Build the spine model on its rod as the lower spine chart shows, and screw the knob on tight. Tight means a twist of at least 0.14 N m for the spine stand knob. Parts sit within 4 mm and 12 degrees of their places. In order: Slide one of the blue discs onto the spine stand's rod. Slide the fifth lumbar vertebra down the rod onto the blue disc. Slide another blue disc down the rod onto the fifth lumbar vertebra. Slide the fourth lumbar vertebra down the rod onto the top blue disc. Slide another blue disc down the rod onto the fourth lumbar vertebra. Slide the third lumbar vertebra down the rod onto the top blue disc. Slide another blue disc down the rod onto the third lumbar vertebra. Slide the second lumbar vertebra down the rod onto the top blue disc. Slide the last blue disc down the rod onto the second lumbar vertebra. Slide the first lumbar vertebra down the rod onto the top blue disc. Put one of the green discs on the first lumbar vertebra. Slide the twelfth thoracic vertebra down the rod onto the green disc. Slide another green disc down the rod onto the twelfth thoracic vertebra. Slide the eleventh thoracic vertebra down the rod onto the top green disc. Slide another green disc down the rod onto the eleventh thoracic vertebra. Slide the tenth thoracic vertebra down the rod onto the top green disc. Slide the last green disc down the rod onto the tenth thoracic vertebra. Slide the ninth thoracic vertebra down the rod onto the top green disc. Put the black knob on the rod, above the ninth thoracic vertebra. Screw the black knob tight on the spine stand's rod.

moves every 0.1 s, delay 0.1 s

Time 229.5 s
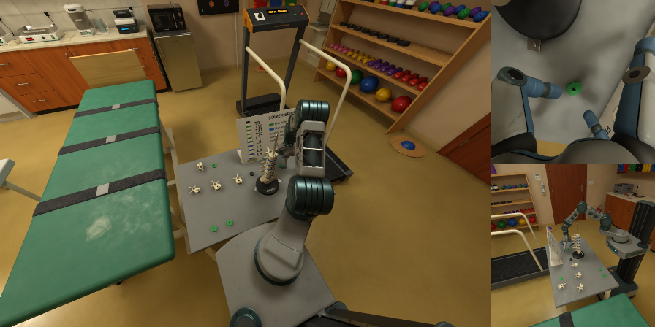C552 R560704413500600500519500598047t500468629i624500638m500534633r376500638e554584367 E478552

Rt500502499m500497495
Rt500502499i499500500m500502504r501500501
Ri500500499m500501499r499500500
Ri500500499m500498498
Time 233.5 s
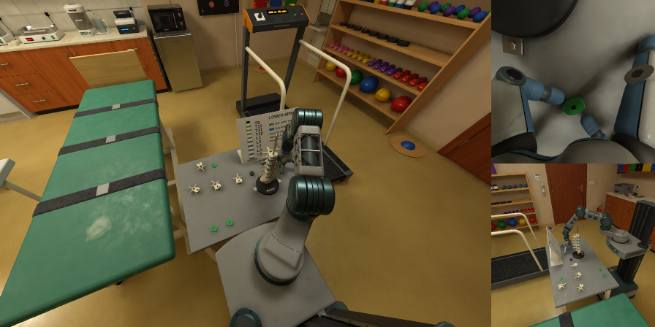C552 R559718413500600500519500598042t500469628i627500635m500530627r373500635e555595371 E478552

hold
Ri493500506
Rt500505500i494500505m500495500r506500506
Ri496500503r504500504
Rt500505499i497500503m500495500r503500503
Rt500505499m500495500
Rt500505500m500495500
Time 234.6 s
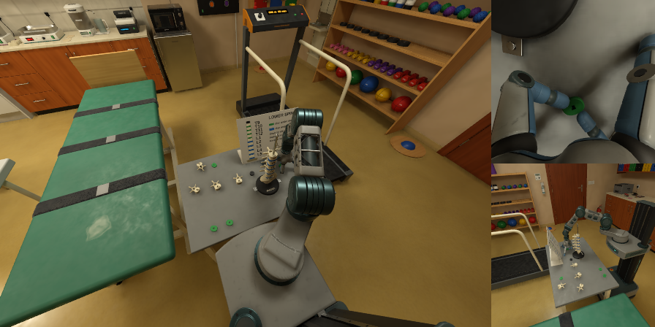C552 R559718413500600500519500598022t500480628i627500635m500521628r373500635e555595371 E478552

Rt500501498i494500506m500497497r507500507
Rm500498498
Rt500502499i493500507m500498499
Rm500498499r507500507
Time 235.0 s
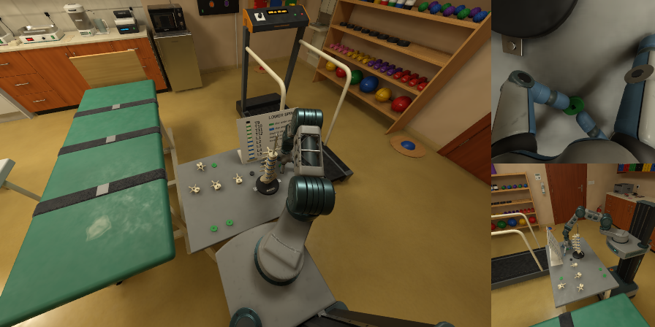C552 R559718413500600500519500598021t500480626i627500635m500520626r373500635e555595371 E478552

Ri493500507
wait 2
R500503499
R500500499
R500497499i493500507r507500507
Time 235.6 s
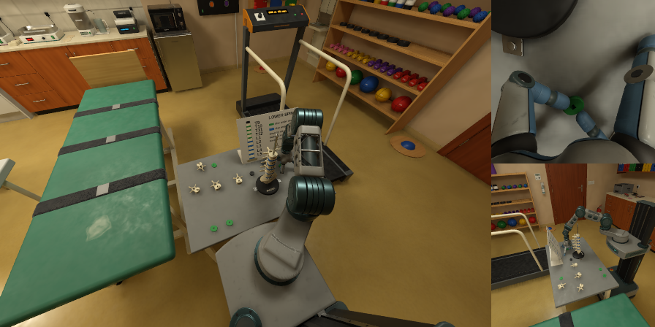C552 R559718413500600500519500598021t500480627i626500636m500520626r374500636e555594371 E478552

R500494499i493500507r507500507
R500493500i493500506r507500506
R500492500i492500506r508500506
R500491500i493500506r507500506
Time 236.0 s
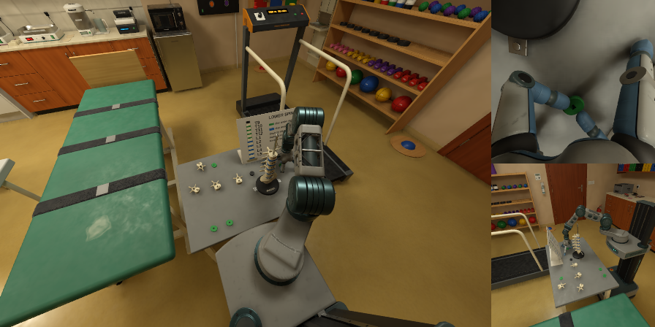C552 R559715413500600500519500598021t500480627i618500643m500520626r382500643e555592370 E478552

R500491499i493500505r507500505
R500490500i493500505r507500505
R500491499i496500503r504500502
Ri497500502r503500502
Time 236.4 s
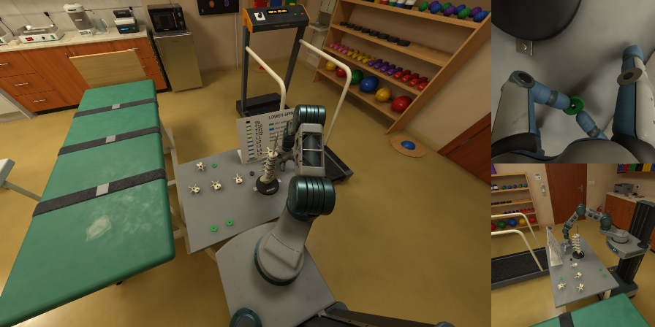C552 R559711413500600500519500598021t500480627i610500649m500520626r390500649e554589368 E478552

R500498500r503500502
Ri501500499r505500503
Ri500500499r503500501
Ri499500501
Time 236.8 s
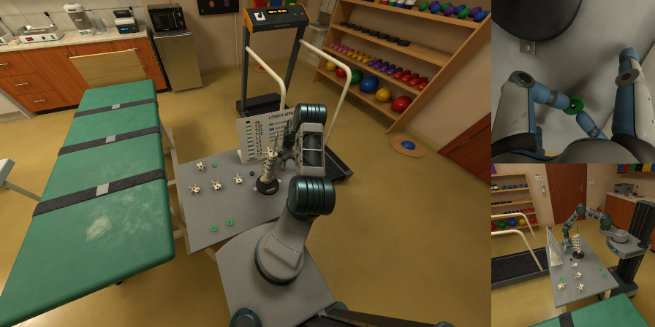C552 R559710413500600500519500598021t500480627i609500650m500520626r394500652e554589368 E478552

Ri496500502r502500501
hold
R500498500i499500500r503500502
R500493500i498500501r502500501
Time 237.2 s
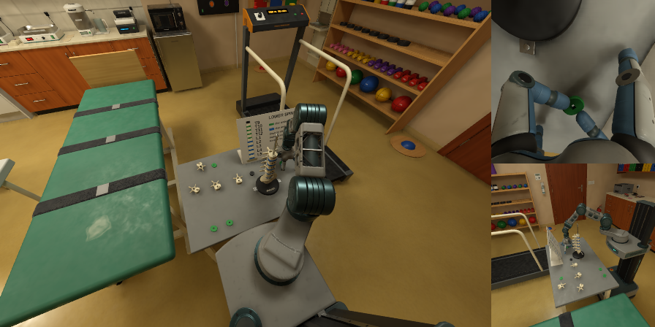C552 R559710413500600500519500598021t500480627i605500652m500520626r397500653e554588368 E478552

R500485500i497500502
R500476501
R500467501
R501458500
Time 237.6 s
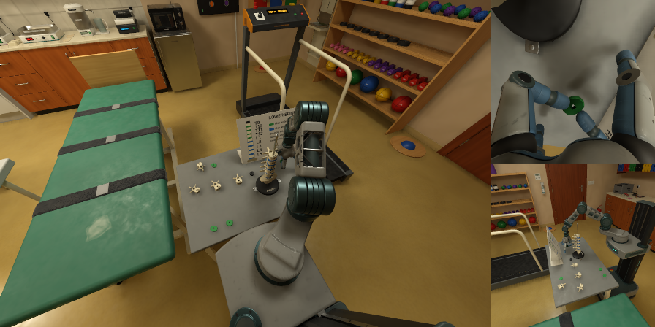C552 R559703413500600500519500598021t500480627i603500653m500520626r398500654e554582365 E478552

R501451500
R501448500
R501447501500499500500
R500447500499498500500
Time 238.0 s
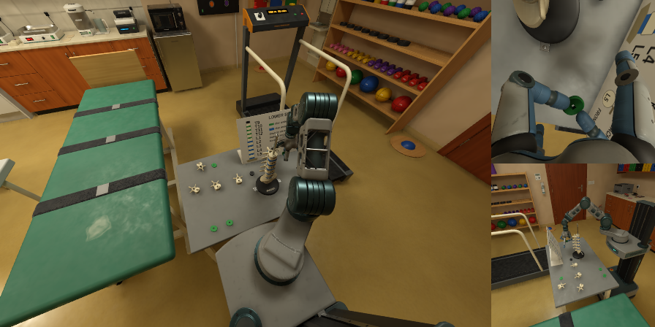C552 R560682413500600501519499598021t500480627i602500654m500520626r398500654e553570356 E478552

R500447499499495500500
R500448498499492500500
R500447497499490500500e502485479
R499446497499489500500
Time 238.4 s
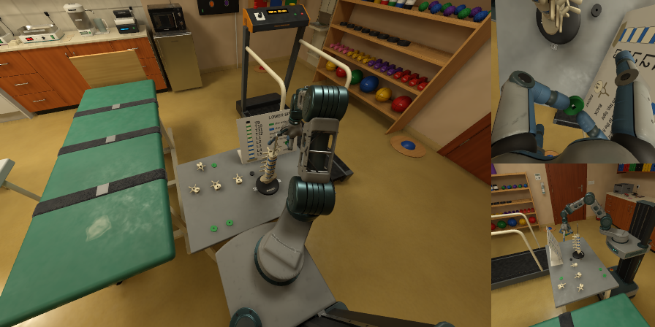C552 R560660412500600500510500599021t500480627i602500654m500520626r398500654e553562347 E478552

R498446497499489500500
R496446497499489500500
R495446495500489500500
R495446493500490500500
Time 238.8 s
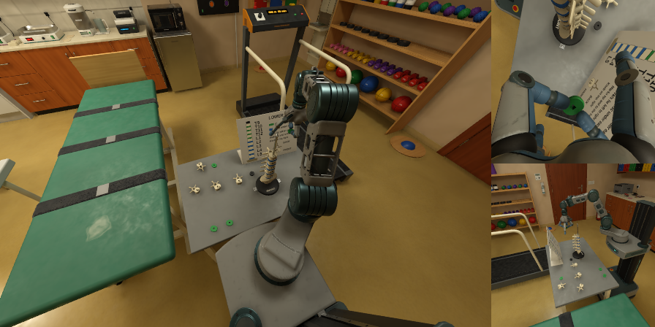C552 R558637411500600500494500600021t500480627i602500654m500520626r398500654e552557339 E478552

R493447491499490500500
R491449490499489500500
R488452486499489500500
R484455479499489500500
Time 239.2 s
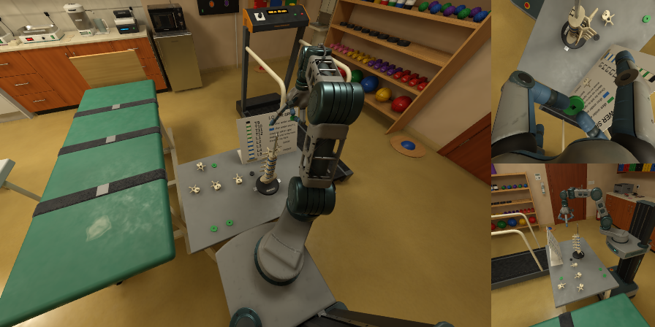C552 R555616407500600501479499598021t500480627i602500654m500520626r398500654e549554333 E478552

R478463472499489500500
R473473465499489500500
R469485461499490500500e497492465
R468497459499490500500
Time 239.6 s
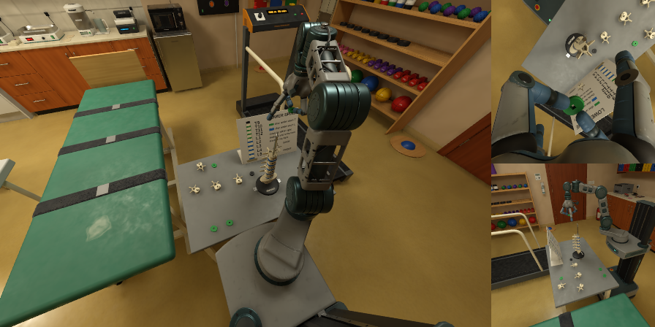C552 R545602394500600501464500593021t500480627i602500654m500520626r398500654e547551321 E478552

R472510463499492500500
R478523470
R485530480
R492529489
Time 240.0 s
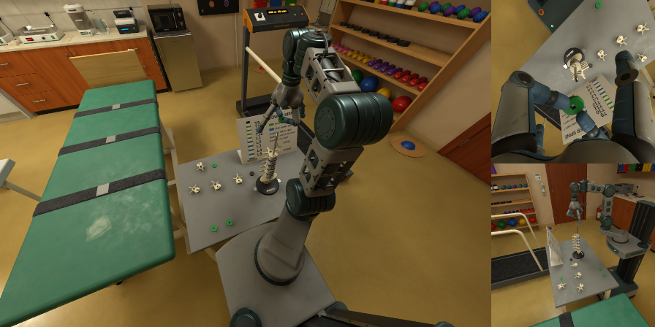C552 R535607380500600500457500590021t500480627i602500654m500520626r398500654e547549309 E478552

R496521495
R499514499
R500507500
hold
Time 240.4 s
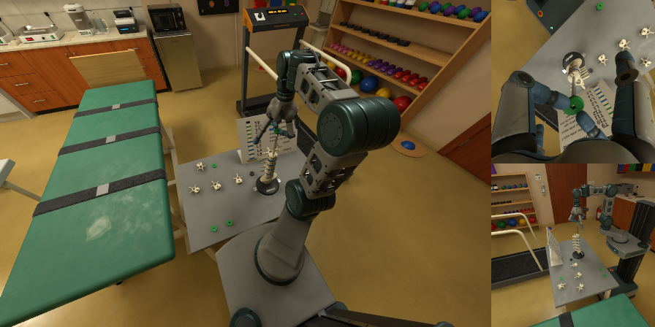C552 R533616378500600500456500590021t500480627i602500654m500520626r398500654e548549308 E478552

hold
hold
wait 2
R500502500
hold
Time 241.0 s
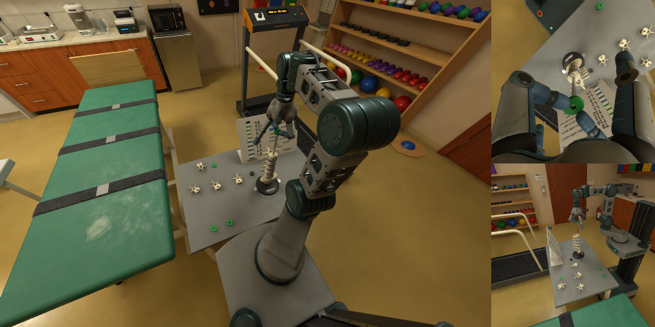C552 R533616378500600500457500590021t500480627i602500654m500520626r398500654e548549308 E478552

R500503500
R500503500
R500503500m500497498
R500502500
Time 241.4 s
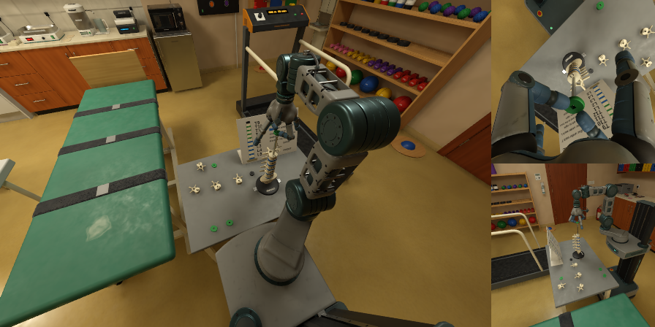C552 R533617378500600500457500590021t500480627i602500654m500520626r398500654e548549308 E478552

R501502500
R501502500
R501503500
R500503500
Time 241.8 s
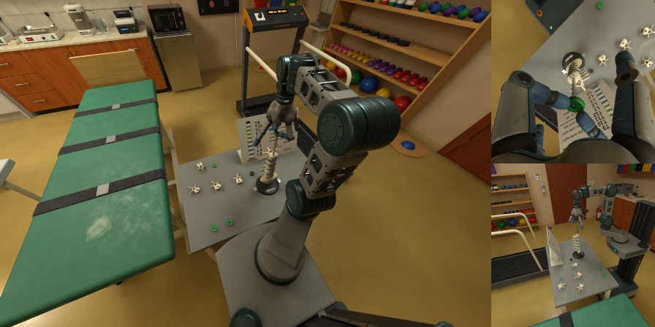C552 R533618378500600500457500590021t500480627i602500654m500519626r398500654e548549308 E478552

R500503500
R500503500
hold
hold
